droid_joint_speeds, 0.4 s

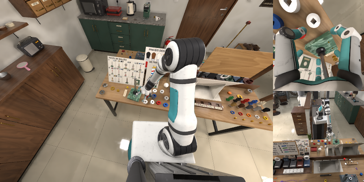R joints -11 33 125 45 20 -106, 482 143 92, 7 25 -96, 25 93 27, 109, tips 0 -63 147, 60 -19 146, 37 51 147, -37 51 146, -59 -19 147. Torso joints 755. Base. Camera 12 189 888, 54 2 -84, 3 -100 0

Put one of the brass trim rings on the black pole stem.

[-0.47, -0.13, 0.15, 0.02, -0.15, 0.50, 0.31, 0.000, 0.000, 0.000, 0.000, 0.000, 0.000, 0.000, 0.000, 0.000, 0.000, 0.000, 0.000, 0.000, 0.000, 0.000, 0.000, 0.000, 0.000, 0.000]
